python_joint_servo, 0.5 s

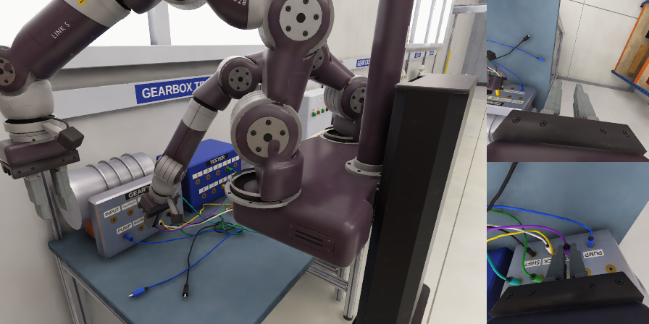R joints -48 53 39 57 -69 24 111, 475 150 954, 51 0 -86, 1 100 0, 12. L joints 41 -14 69 69 0 56 -40, 328 423 1176, 0 0 -100, -1 100 0, 25. Torso joints 885. Base. Camera -204 577 1431, 58 -73 -36, -78 -62 0
right.servo_j([-0.840, 0.929, 0.688, 0.989, -1.198, 0.417, 1.940])
right.gripper.move(0.012)
left.servo_j([0.713, -0.246, 1.210, 1.205, -0.003, 0.973, -0.701])
left.gripper.move(0.025)
torso.move(0.885)
base.move(0.000, 0.000, 0.000)

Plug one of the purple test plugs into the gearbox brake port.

right.servo_j([-0.803, 1.105, 0.592, 0.886, -1.150, 0.403, 1.857])
right.gripper.move(0.000)
left.servo_j([0.713, -0.247, 1.210, 1.206, -0.003, 0.973, -0.702])
